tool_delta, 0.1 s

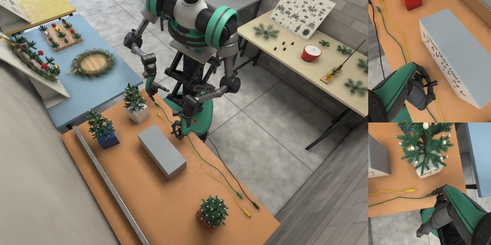R -123 907 739, 65 72 -24, -75 65 -9, 72, tips 15 -12 123, 16 105 124, 6 44 74, -10 40 66, -22 39 60. L -36 948 515, -61 77 16, -41 -48 77, 1, tips 18 -35 106, 19 -57 108, 7 -45 63, -10 -43 55, -22 -42 51. Base. Camera 1776, 2 85 52, 100 -2 0

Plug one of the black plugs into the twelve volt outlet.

R507487516502498501501t500500500i500500500m500500501r500500500l501500500 L495483501502509486499t501493496i500507497m500500500r500500500l500500500 B500500500
